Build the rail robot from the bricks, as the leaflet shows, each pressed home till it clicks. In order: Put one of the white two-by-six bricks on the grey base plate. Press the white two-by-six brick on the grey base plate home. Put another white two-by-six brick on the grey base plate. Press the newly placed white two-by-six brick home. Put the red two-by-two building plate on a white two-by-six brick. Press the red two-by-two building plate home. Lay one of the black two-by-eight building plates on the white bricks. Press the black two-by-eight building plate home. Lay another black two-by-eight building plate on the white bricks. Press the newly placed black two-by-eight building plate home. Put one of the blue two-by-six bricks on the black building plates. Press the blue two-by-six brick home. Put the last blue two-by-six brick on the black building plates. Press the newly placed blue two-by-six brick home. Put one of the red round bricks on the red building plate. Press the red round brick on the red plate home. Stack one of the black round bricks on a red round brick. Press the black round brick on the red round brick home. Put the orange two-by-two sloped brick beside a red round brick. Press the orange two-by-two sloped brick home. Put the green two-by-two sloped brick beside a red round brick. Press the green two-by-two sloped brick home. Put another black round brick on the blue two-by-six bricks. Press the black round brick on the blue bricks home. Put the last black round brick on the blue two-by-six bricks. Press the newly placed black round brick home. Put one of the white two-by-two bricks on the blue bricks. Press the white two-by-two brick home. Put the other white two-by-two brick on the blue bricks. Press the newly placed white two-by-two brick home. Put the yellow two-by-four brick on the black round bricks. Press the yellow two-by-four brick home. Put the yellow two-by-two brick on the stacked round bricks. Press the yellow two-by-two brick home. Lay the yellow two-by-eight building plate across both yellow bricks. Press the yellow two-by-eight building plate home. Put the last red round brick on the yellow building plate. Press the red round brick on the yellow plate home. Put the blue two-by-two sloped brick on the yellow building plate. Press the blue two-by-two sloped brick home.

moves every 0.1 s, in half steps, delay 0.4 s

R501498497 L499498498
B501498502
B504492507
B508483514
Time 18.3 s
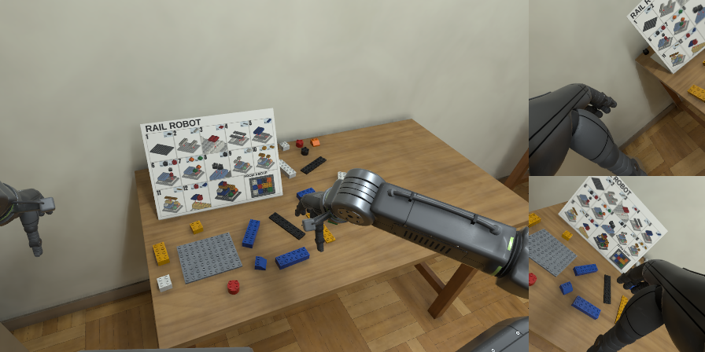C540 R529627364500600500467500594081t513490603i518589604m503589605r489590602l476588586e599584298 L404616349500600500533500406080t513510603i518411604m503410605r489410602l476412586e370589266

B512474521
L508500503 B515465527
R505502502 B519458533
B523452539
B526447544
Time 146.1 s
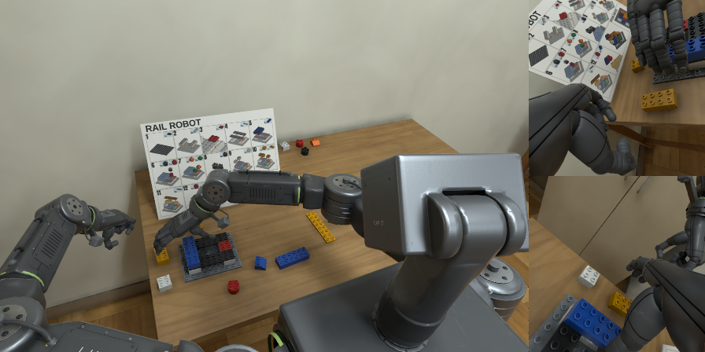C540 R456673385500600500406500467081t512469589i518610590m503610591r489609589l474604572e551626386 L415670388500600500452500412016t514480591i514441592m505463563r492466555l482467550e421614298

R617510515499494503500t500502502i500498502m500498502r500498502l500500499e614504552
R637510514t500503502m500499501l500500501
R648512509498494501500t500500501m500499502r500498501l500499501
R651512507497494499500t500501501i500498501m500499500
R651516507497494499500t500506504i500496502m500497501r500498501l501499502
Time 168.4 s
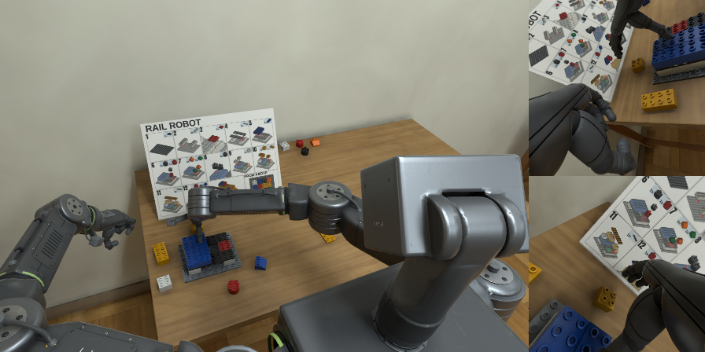C540 R458681410500600500466500594081t512479597i517600597m504601599r489601595l476598578e542627379 L415670388500600500452500412016t514480591i514441592m505463563r492466555l482467550e421614298

R500506500
R498488501t500502501
R499468498t500502501
R503454492
R515454468e517472521
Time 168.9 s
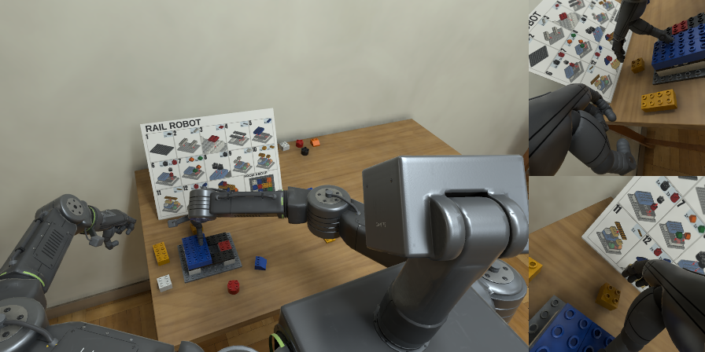C540 R458683410500600498466502594081t513477596i517600597m504601599r489601595l476598578e541628378 L415670388500600500452500412016t514480591i514441592m505463563r492466555l482467550e421614298

R523466444e523476524
R528478435t500499500
R526486440
R520492459
hold
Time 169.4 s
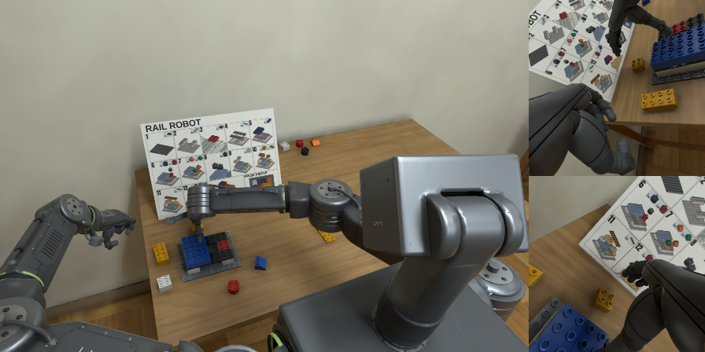C540 R459676407499600501467499594081t513479597i517600597m504601599r489601595l476598578e544624381 L415670388500600500452500412016t514480591i514441592m505463563r492466555l482467550e421614298

hold
hold
hold
R529500512500494500500
R556504528500488500500
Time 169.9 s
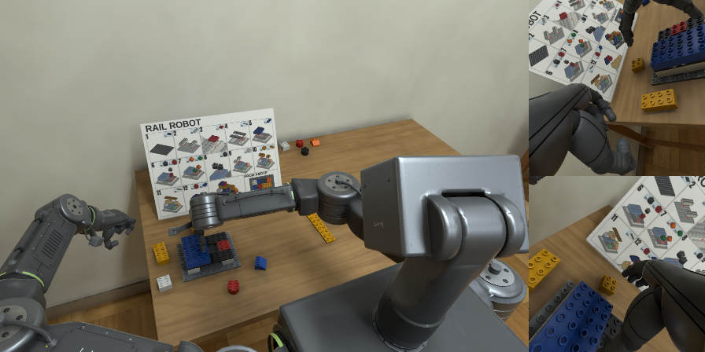C540 R462674399499600501467499594081t513478597i517600597m504601599r489601595l476598578e547623383 L415670388500600500452500412016t514480591i514441592m505463563r492466555l482467550e421614298

R592504550500480500500e596488561
R617504564498474501500e624480568
R636502575497470499500
R645504579497470499500
R650504584499470498500
R651504585499470498500e663496521
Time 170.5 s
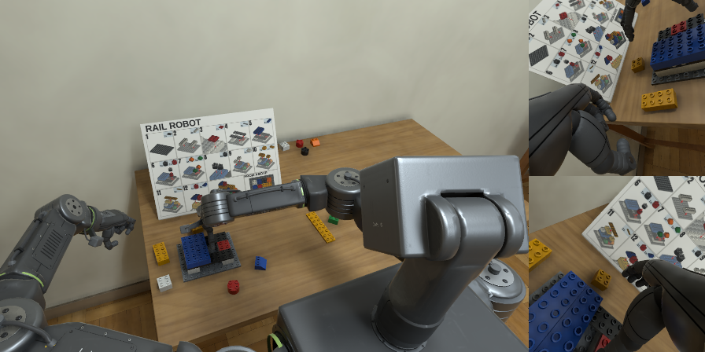C540 R471675404499600501460499591081t513478597i517600597m504601599r489601595l476598578e561622392 L415670388500600500452500412016t514480591i514441592m505463563r492466555l482467550e421614298

R647504583500470500500e654492508
R640504577500470500500e637492496
R638506574500470500500e630492486
R638504574499468498500
R641502575499470498500
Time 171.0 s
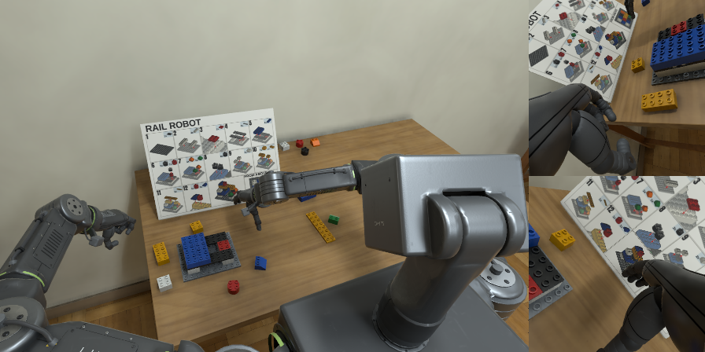C540 R501676421500600500440500580081t513478597i517600597m504601599r489601595l476598578e594620400 L415670388500600500452500412016t514480591i514441592m505463563r492466555l482467550e421614298

R640500573500470500500
R639502571500470500500
R641508570500470500500
R641508570500470500500
R641506570500468500500
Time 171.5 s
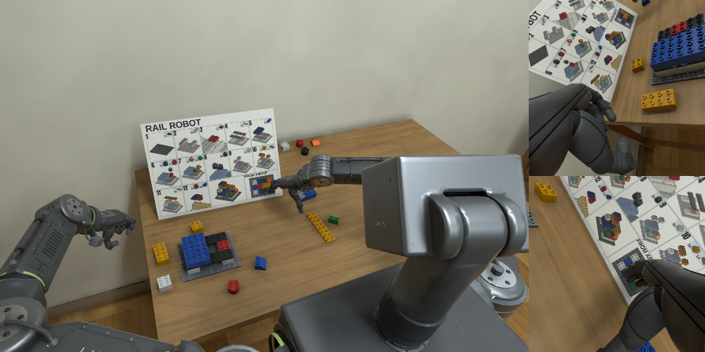C540 R530677437500600500424500565081t513478597i517600597m504601599r489601595l476598578e620619396 L415670388500600500452500412016t514480591i514441592m505463563r492466555l482467550e421614298

R640506573500468500500e521516487
R636506570500470500500
R615506559502474499500
R587504544502480499500
R552502523502486499500
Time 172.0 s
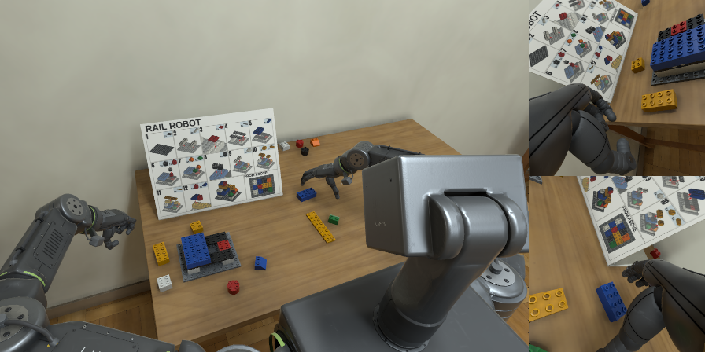C540 R559678452500600499412500547081t513478597i517600597m504601599r489601595l476598578e632623390 L415670388500600500452500412016t514480591i514441592m505463563r492466555l482467550e421614298

R525500510
hold
hold
hold
hold
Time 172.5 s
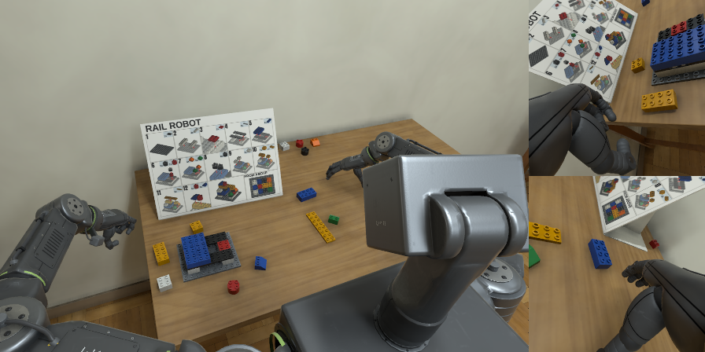C540 R579679463499600500405500532081t513478597i517600597m504601599r489601595l476598578e630625391 L415670388500600500452500412016t514480591i514441592m505463563r492466555l482467550e421614298

hold
hold
R499498498
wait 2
B503498503
B511492514
B523484528
B535477542
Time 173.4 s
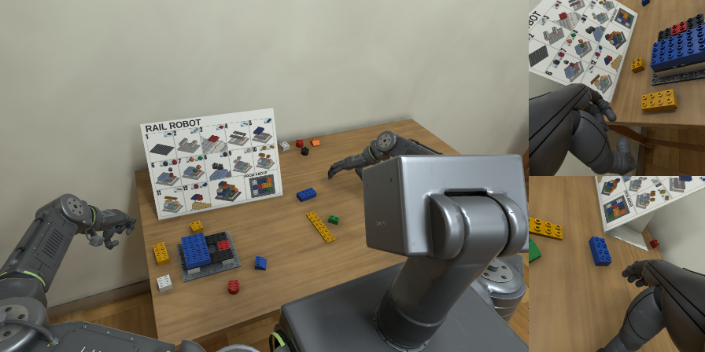C540 R579680463500600500405500532081t513478597i517600597m504601599r489601595l476598578e630625391 L415670388500600500452500412016t514480591i514441592m505463563r492466555l482467550e421614298

B545472552
B551468560
B553467563
B551467562
B546470556
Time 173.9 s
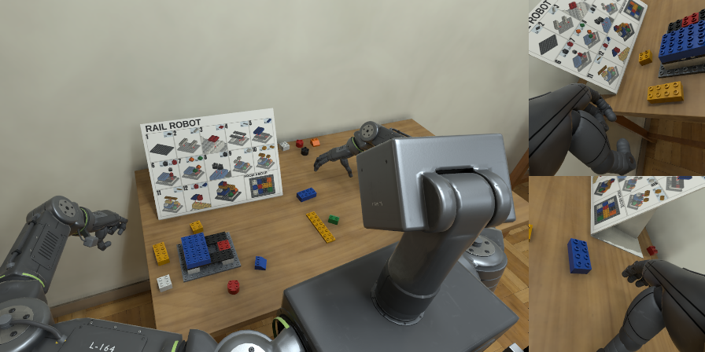C540 R562680481500600500402500521081t513478597i517600597m504601599r489601595l476598578e620625415 L408670388500600500462500408016t514480591i514441592m505463563r492466555l482467550e423614300

B538475546
B528482533
B516490519
hold
hold
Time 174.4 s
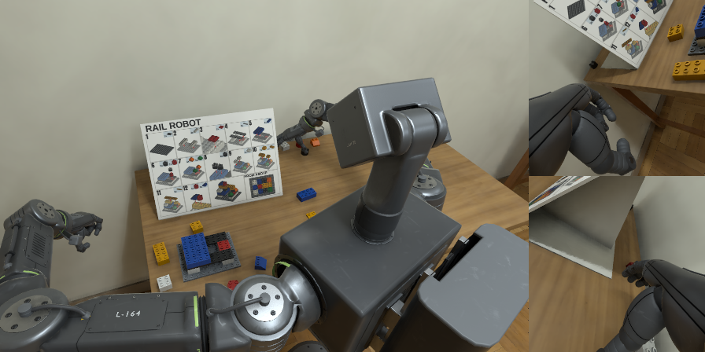C540 R526680509500600499400500500081t513478597i517600597m504601599r489601595l476598578e598625456 L394670386500600500482500402016t514480591i514441592m505463563r492466555l482467550e428614301

hold
hold
hold
hold
hold
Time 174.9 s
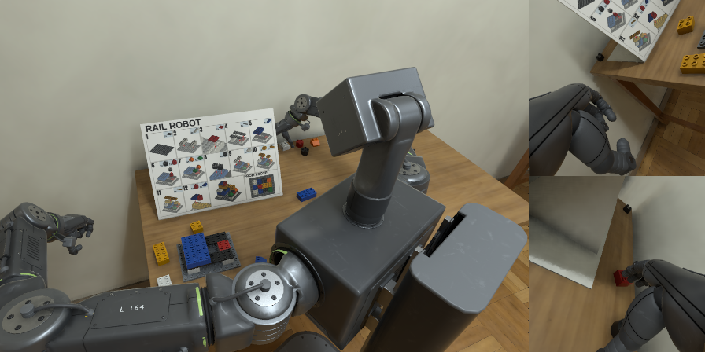C540 R520679511500600500400500497081t513478597i517600597m504601599r489601595l476598578e593625462 L392670384500600500485500401016t514480591i514441592m505463563r492466555l482467550e429614302

hold
Rt500501500
Rt500503502i501497503m500498501r500492503l500499501
Rt500507504i502493505m501495503r500463503l501483509
Rt500509505i502490506m501491505r501438482l504452507
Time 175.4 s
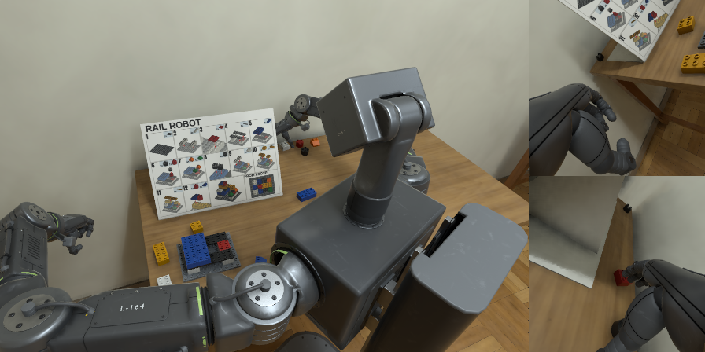C540 R520679512500600500400500497081t513478597i517600597m504601599r489601595l476598578e593625462 L392670384500600500485500401016t514480591i514441592m505463563r492466555l482467550e429614302

Rt502509504i502491504m501491505r502444460l506439484
Rt500506502r501470462l504455464
Rt500503501l502482466
Rl500498485
Rr501500498l501500495
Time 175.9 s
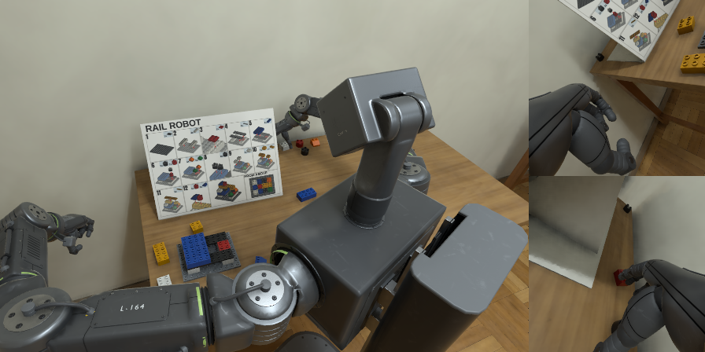C540 R520680512500600500400500497081t513486602i520591603m505593604r490540580l480551585e593625462 L392670384500600500485500401016t514480591i514441592m505463563r492466555l482467550e429614302

Rr501500498
hold
Rr500500498l500500499
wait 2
Rr500500499
hold
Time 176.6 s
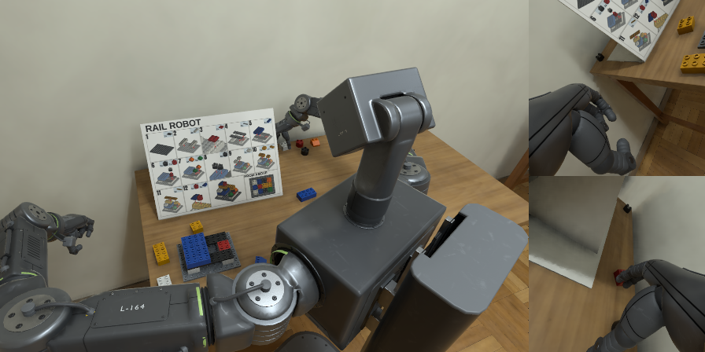C540 R520680512500600500400500497081t513490603i520589604m505590605r492533556l482532550e593625462 L392670384500600500485500401016t514480591i514441592m505463563r492466555l482467550e429614302

hold
R520498517507498501500t500503501i500497501m500496500
R539498537516498501500t500508501i500493501m500497500
R566500561528496502500t500509501i500491501m500494500
R587500575537494502500t500510500i500491500m500492500
R601498586542494503500t500506500i500494500m500488500
R602496587544494503500t500507500i500494500m500488500
R587496575537494502500t500507500i500493500m500490500
R569498557530496501500t500506500i500494500m500495500
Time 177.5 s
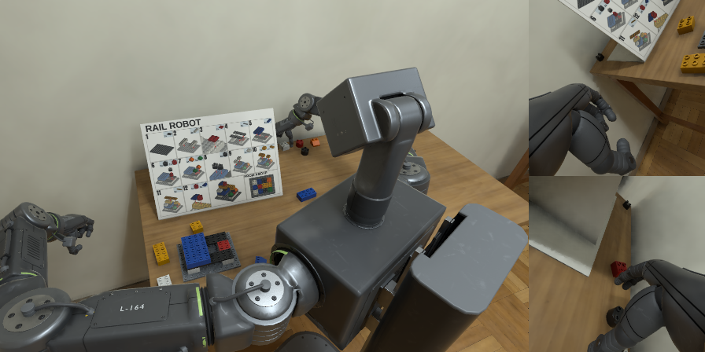C540 R526680519499600510400500495073t513498604i520581605m505585605r492533556l482532550e596626461 L392670384500600500485500401016t514480591i514441592m505463563r492466555l482467550e429614302

R541500533t500505500e504496498
Rt500514499i499493500m500494499r500500498l500501498e500496500
R506498504504500500500t500504500i500497500m500498500r500501500l500501499
Rt500498500i500501500m501500500
Rl500500501
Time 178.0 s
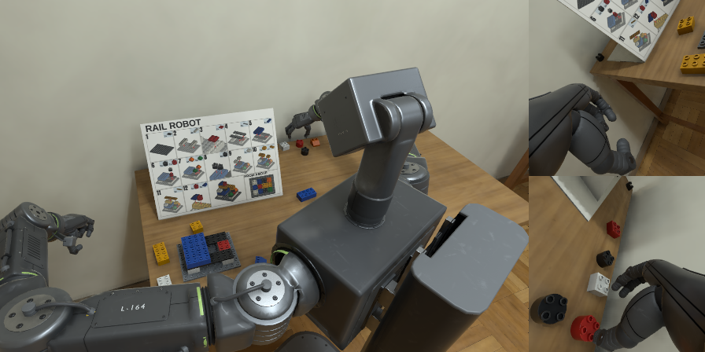C540 R544679536496594535400499491050t513508604i520571605m505571605r492533556l482532550e602627460 L392670384500600500485500401016t514480591i514441592m505463563r492466555l482467550e429614302

R501498497i500502500
R501506497
R499520498
R500534500
R499544503
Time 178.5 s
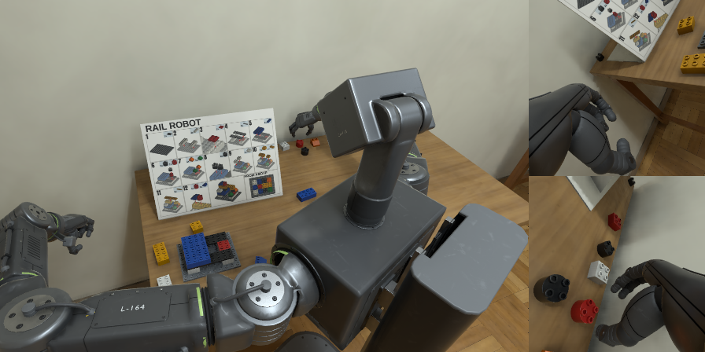C540 R546679537496593537400500491046t513510604i520569605m506569605r492534556l482533550e602627460 L392670384500600500485500401016t514480591i514441592m505463563r492466555l482467550e429614302

R499546503500502500500
R498542501
R499534498t500506500i500495500m500495500
R498522496
Ri500495500
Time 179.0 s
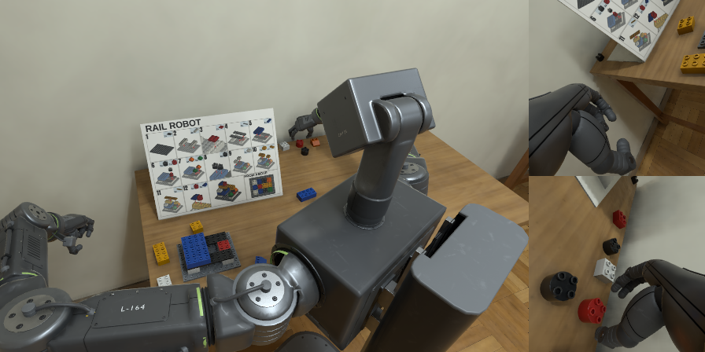C540 R545685537496593537400500491047t513510604i520569605m506569605r492534556l482533550e599630460 L392670384500600500485500401016t514480591i514441592m505463563r492466555l482467550e429614302

Rt500504500i500495500m500496500
Rt500503500m500496500
Rt500503500i500496500m500496500
R502492499t500503500i500496500m500496500
R502480499t500503500i500496500m500496500
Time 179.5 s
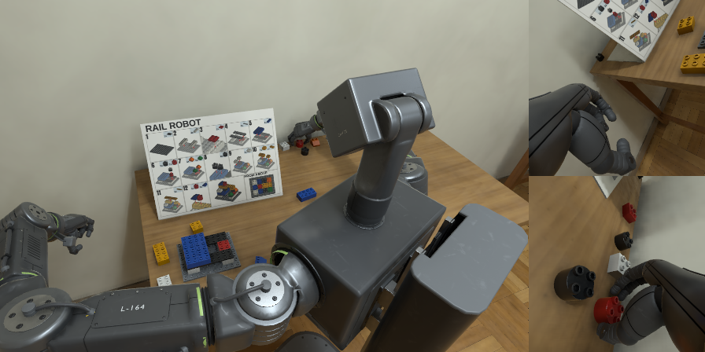C540 R545691538497593537400500491037t513515604i520564605m506565605r492534556l482533550e597632460 L392670384500600500485500401016t514480591i514441592m505463563r492466555l482467550e429614302

R503464501t500501500i500498500m500496500
R503448501t500499500i500501500m500496500
R504444500t500504500i500498500m500499500
R502450499t501516497i499493499m499495498r500500498l500500498
R502464499t501521495i499490498m499493497l501500498
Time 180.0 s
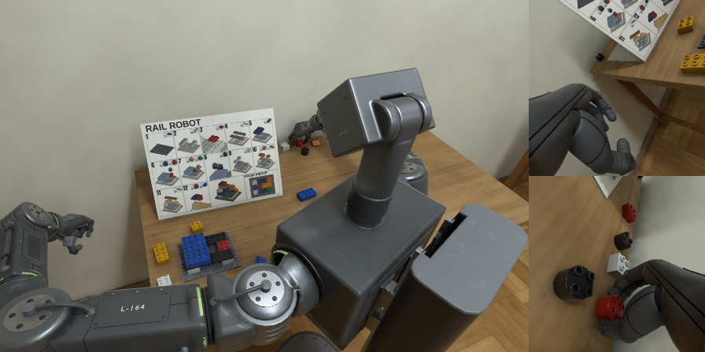C540 R545690538497593537400500491028t513518604i520559605m506559605r492534556l482533550e598631460 L392670384500600500485500401016t514480591i514441592m505463563r492466555l482467550e429614302

R501478497t501516496i499492498m499493497r500500497
R501490497t501517495i499491497m500492497l501500498
Rr500500498
Rt502517495r500500498l500500498
Rr500500498l500500498
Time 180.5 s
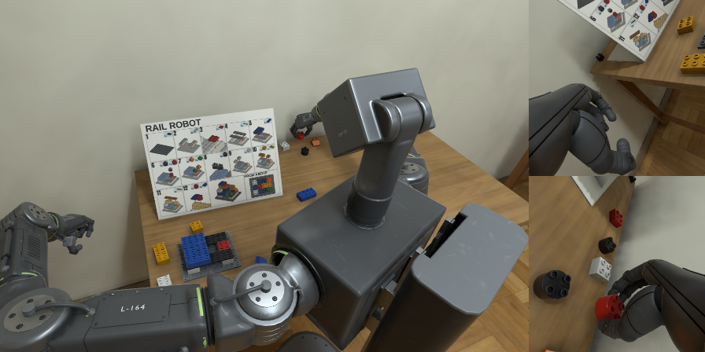C540 R545680538497593537400500491025t513520604i520558605m505557605r492534554l482533548e600628460 L392670384500600500485500401016t514480591i514441592m505463563r492466555l482467550e429614302

R498494496
R485474492498500505500r499500498l500500498
R469446487497498513500
R447412480497498521500r500500498l500501498e503472505
R431386474496496527500
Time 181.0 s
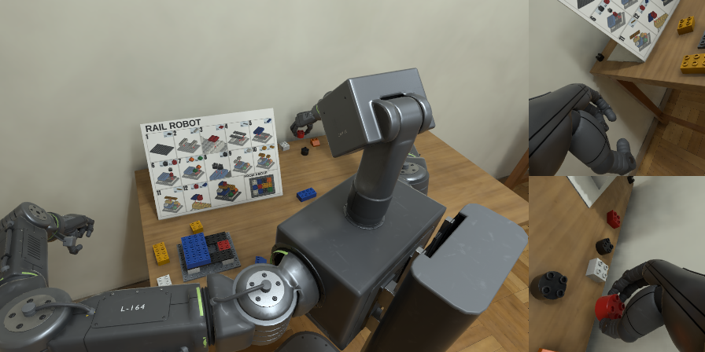C540 R545680538497593537400500491025t513520604i520558605m505557605r492534551l482533545e600628460 L392670384500600500485500401016t514480591i514441592m505463563r492466555l482467550e429614302

R419370469496496531500
R414364467496496531500t502519495i498489498m500491497r500501499l500501499
R414362467496496531500t502522493i498488497m500490496
R415364469494494532500t502525492i498487497m500489496
R414364472495494534500i498487496r499501499e464468509
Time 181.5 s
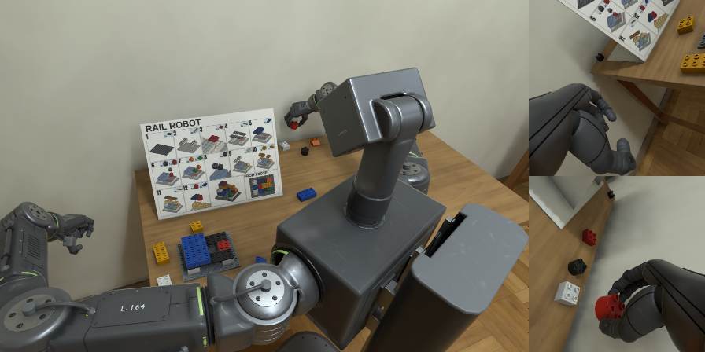C540 R534662534483592535402486490025t513520604i520558605m505557605r492534548l482534543e601622460 L392670384500600500485500401016t514480591i514441592m505463563r492466555l482467550e429614302

R411364471495494534500e456466506
R410362469497496533500e451466509
R411362466494496532500e448466504
R412362468495496534500e440462506
R415366469495496534500
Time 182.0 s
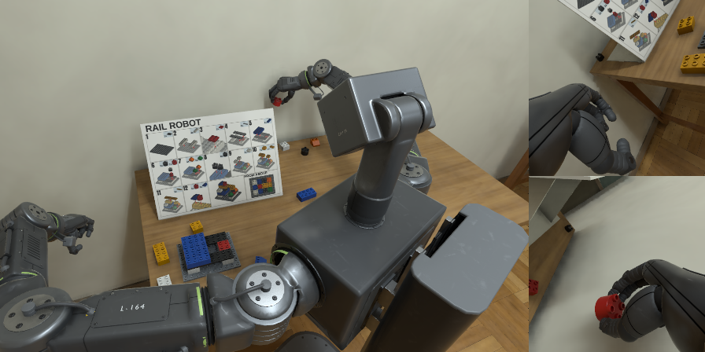C540 R515634528461587530408463488025t512520604i520558605m506557605r491535547l482535543e596616462 L392670384500600500485500401016t514480591i514441592m505463563r492466555l482467550e429614302

R415370469497496533500
R417376464496496531500
R416398439497494526500
R420430413498494519500
R442486384502494504500e530498501
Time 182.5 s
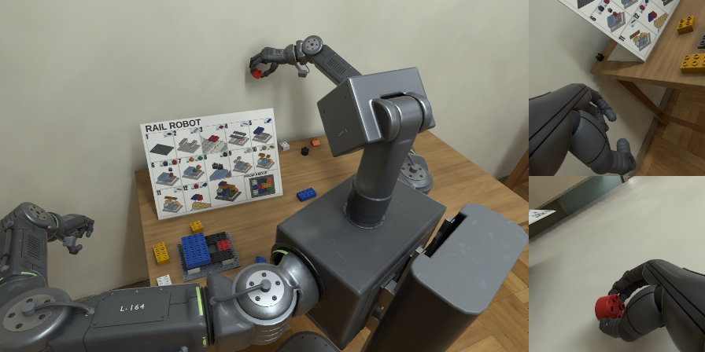C540 R495605522441577526419442487025t512520604i520558605m506557605r491535547l482535542e585608462 L392670384500600500485500401016t514480591i514441592m505463563r492466555l482467550e429614302

R467536369503494492500
R495576366504494482500
R508596368504494478500
R509604370504492476500
R502606367504492476500
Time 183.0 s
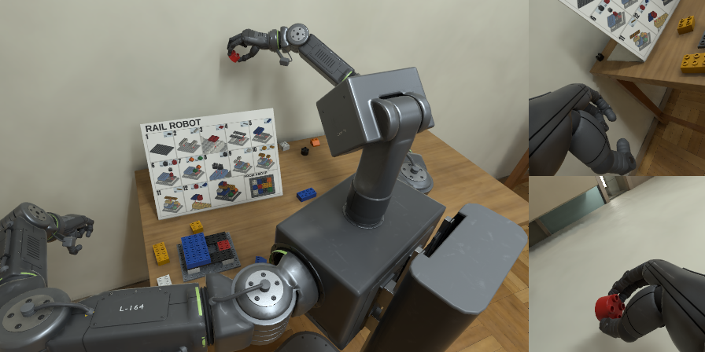C540 R480593504434571523425435485025t512520604i520558605m506557605r491535547l482535542e584605462 L392670384500600500485500401016t514480591i514441592m505463563r492466555l482467550e429614302

R500606366504492476500e526488494
R499604364505494475500e513486495
R501604363505494475500e497490499
R502602362504494476500e481500503
R499600364504492476500
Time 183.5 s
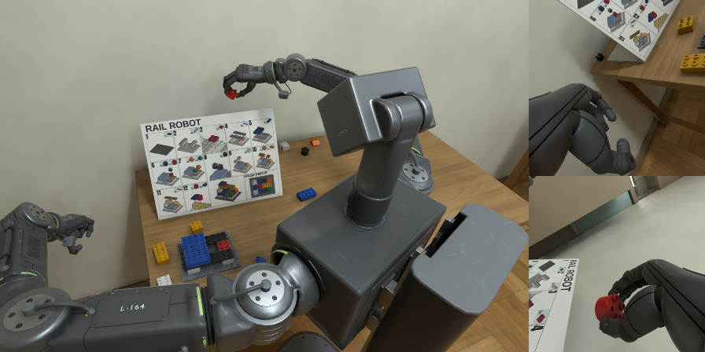C540 R480614477444580523417448479025t512520604i520558605m506557605r491535547l482535542e596606461 L392670384500600500485500401016t514480591i514441592m505463563r492466555l482467550e429614302

R492598365504492476500
R491598370504494476500
R492598372504494476500
R496596372505494475500
R497594369505494475500e396526499
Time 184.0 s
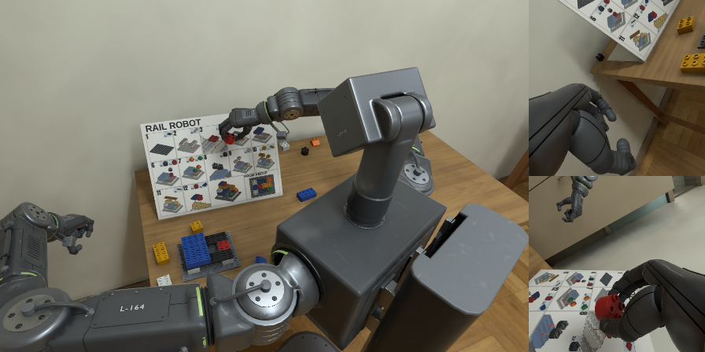C540 R480636448458587525410464474025t512520604i520558605m506557605r491535547l482535542e592605461 L392670384500600500485500401016t514480591i514441592m505463563r492466555l482467550e429614302

R497596365505494475500e384528491
R497598365504494478500t504525491m499489496r500501500e373538479
R498598371504494478500e374544472
R500592384505494479500e384546465
R500582411504496485500e410546467
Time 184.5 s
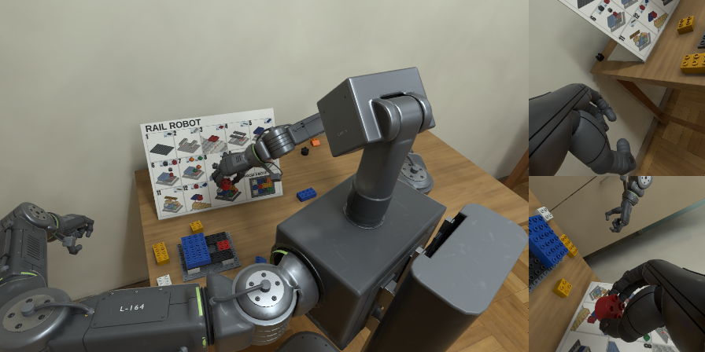C540 R479657421474593527407482469025t512520604i520558605m506557605r491535547l482535542e573611462 L392670384500600500485500401016t514480591i514441592m505463563r492466555l482467550e429614302

R502570441502498490500
R503550470
R504534489
Rt501524492
R503508501
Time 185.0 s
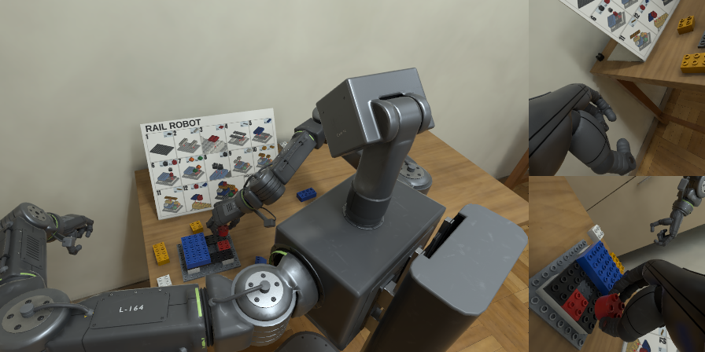C540 R479676399485595529406496466024t514521604i520558605m505557605r491536547l482535542e551620455 L392670384500600500485500401016t514480591i514441592m505463563r492466555l482467550e429614302

hold
hold
hold
hold
hold
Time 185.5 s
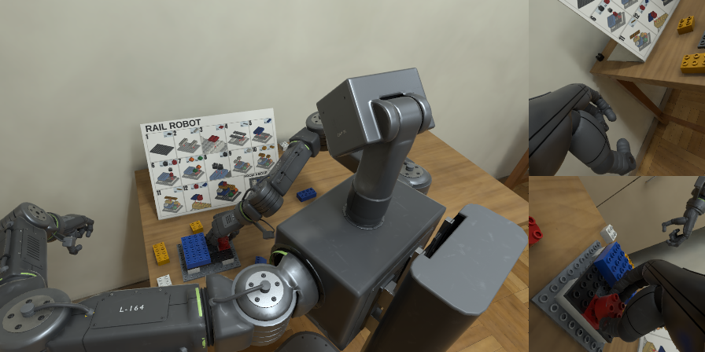C540 R479681398486595529406496466024t513521604i520558605m505557605r491536547l482535542e549624455 L392670384500600500485500401016t514480591i514441592m505463563r492466555l482467550e429614302

hold
R503498501
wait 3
R505504502496498496500
R506508504494496492500
R506508504494496492500
R505506502
hold
R503502501
R500502500
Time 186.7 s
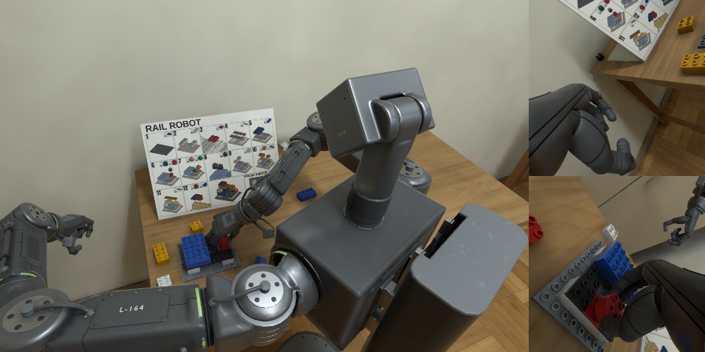C540 R479681399488596527406498465024t513521604i520558605m505557605r491536547l482535542e550623455 L392670384500600500485500401016t514480591i514441592m505463563r492466555l482467550e429614302

hold
R499502498
R501502497
R503502496
R505500497
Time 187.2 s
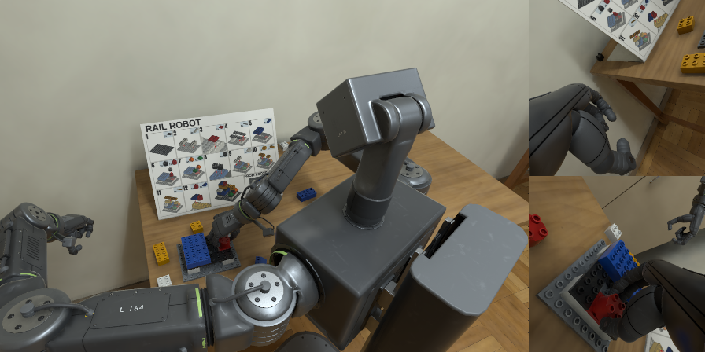C540 R479682399489596526407499464024t512521604i519558605m505557605r491536547l482535542e551623455 L392670384500600500485500401016t514480591i514441592m505463563r492466555l482467550e429614302

R507500496
R506500499
hold
R504502503
R503504501
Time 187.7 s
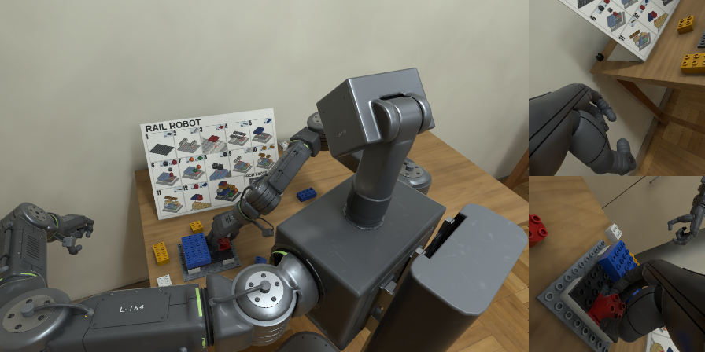C540 R479682398489596526407499464024t512521604i519558605m505557605r491536547l482535542e550624455 L392670384500600500485500401016t514480591i514441592m505463563r492466555l482467550e429614302

R502506499
R503510501
R503514501
R503514501
hold
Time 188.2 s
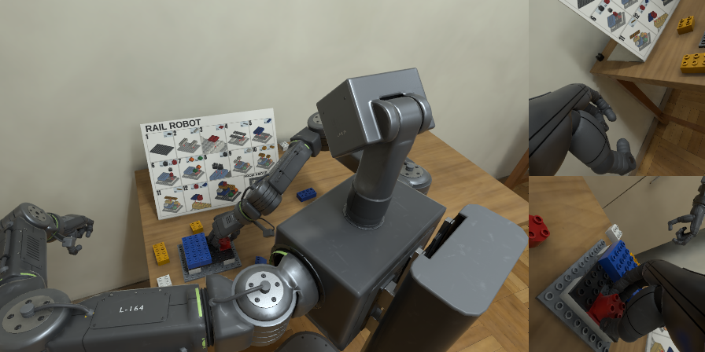C540 R480682398489596526407499464024t512521604i519558605m505557605r491536547l482535542e551624455 L392670384500600500485500401016t514480591i514441592m505463563r492466555l482467550e429614302

hold
R503504501t501518494i499490497m500492497
R503500501t500506498i500497499m500497499
Rt500499500i500501500m500501500
R503500501t500499500i500501500m500501500
Rt500499500i500502500m500502500
R503496501t500498500i500502500m500502500
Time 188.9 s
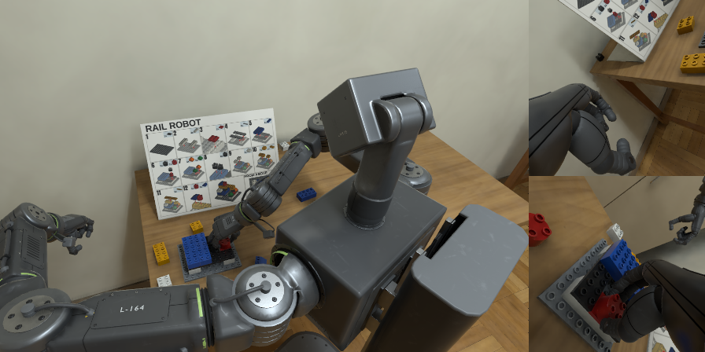C540 R480683398489596526407499464025t512520604i519558605m505557605r491536547l482535542e551625455 L392670384500600500485500401016t514480591i514441592m505463563r492466555l482467550e429614302

R502486499t500494500i500506500m500506500r500499501l500500501
R502472499t501493500i500507500m500507500r500500503
R502464499t501495500i500504500r500498505l500499503
R500462500498500501500t501504500i500497500m501497500r500498507l501498507
R498472501488500499500m501496500e510478506
R496484502479500497500i500495500m500496500
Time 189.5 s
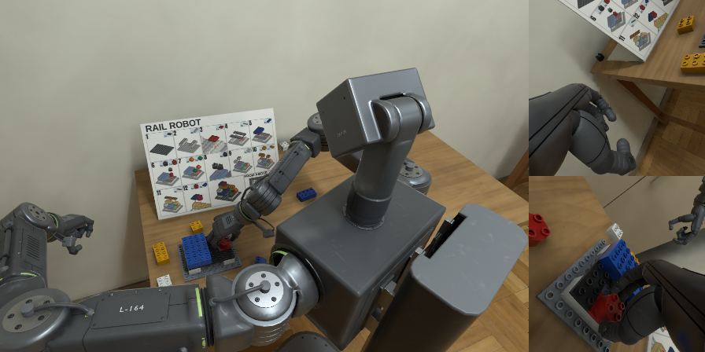C540 R480682398490596525407499464038t512514604i520565605m505564605r491536548l482535543e551624455 L392670384500600500485500401016t514480591i514441592m505463563r492466555l482467550e429614302

R492492502470500499500t500504500i500496500m500496500
R488496499468500498500i500499500m500499500
R483496497466498499500t501513497i500494499m500494498r500500499l500500499
R483498497468498498500t500499500i500501500m500500501r501500500l500499500
R486500498t500509498i500495499m500495499r500500499l500500499
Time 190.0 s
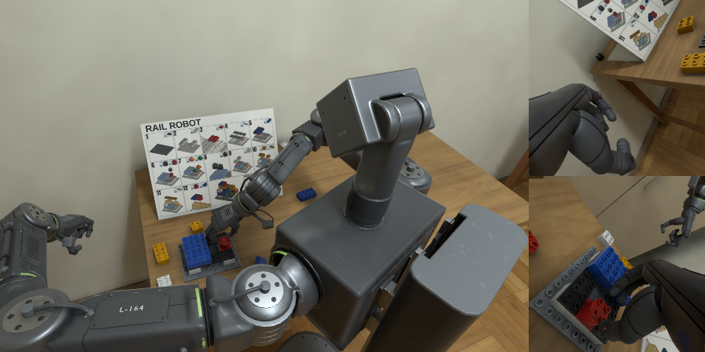C540 R479677398491598516407497464031t513518604i520561605m505561605r491534555l482533550e553620456 L392670384500600500485500401016t514480591i514441592m505463563r492466555l482467550e429614302

R492504497488500499500t499495502i500501501m500501501r500500501l500500501
R499506498t500504500i500498500m500498499r499500500l500501500
R503510496t499495501i500502501m500503501r500500501l500500501
R505514497m500502501
R505520497
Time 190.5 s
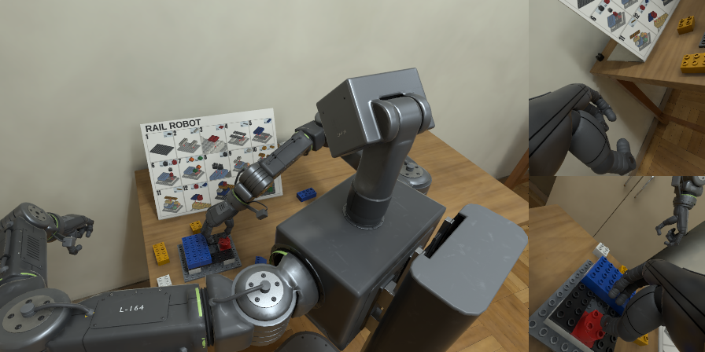C540 R475677397492600498407492465019t513525603i520557605m505556604r492534555l482533549e555622457 L392670384500600500485500401016t514480591i514441592m505463563r492466555l482467550e429614302

R504522500
R503522501
R501524502t501498501
R498522501
R498514501t501497502
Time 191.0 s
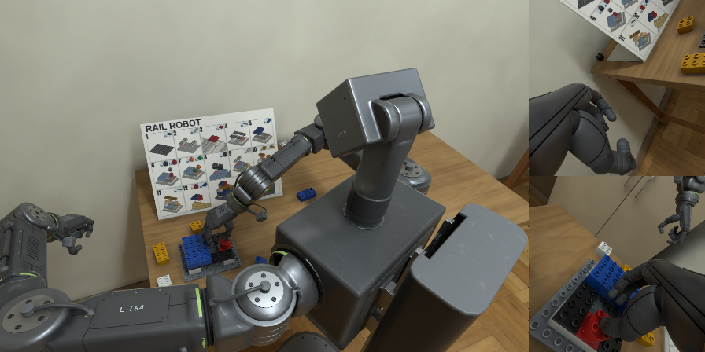C540 R476679397492600497407491465025t512521604i520559605m505559605r492534556l482533550e555624457 L392670384500600500485500401016t514480591i514441592m505463563r492466555l482467550e429614302

R500502500t501496502
R504484498
R507468492t500496502
R514460475
R519464461t500501500e487484496
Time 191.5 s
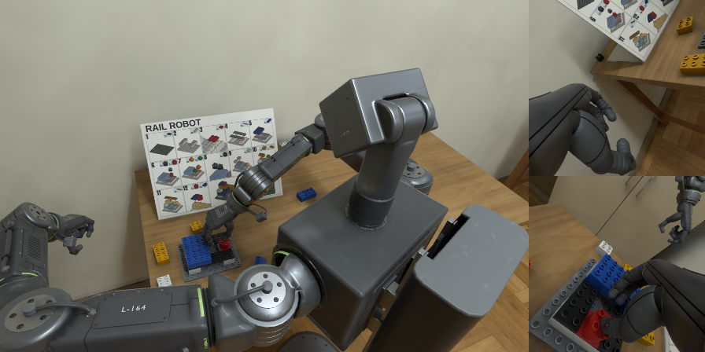C540 R476679397493600497407492465025t513521604i520559605m505559605r492534556l482533550e555624457 L392670384500600500485500401016t514480591i514441592m505463563r492466555l482467550e429614302

R516478465t500502499e487490496
Re492494497
hold
hold
hold
